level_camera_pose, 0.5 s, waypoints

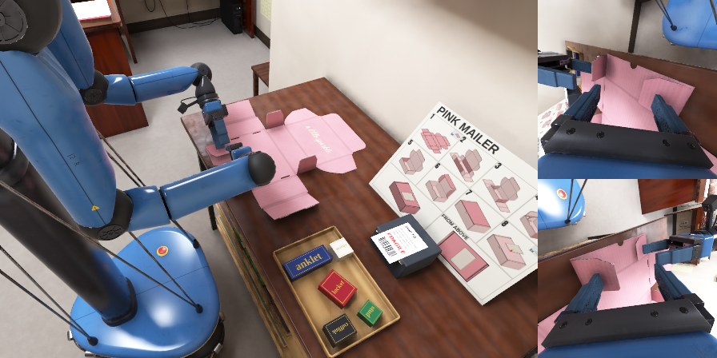R -75 683 640, -31 67 68, -28 -74 61, 90. L -128 707 757, 32 65 -69, -27 76 59, 89. Base. Camera 764, 2 76 65, 100 -3 0
R481671410469567568472426561090 L468677439532565431473576559089 B500500500

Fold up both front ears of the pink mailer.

R479677414468565569473424559090 L468677439532564431473577558090
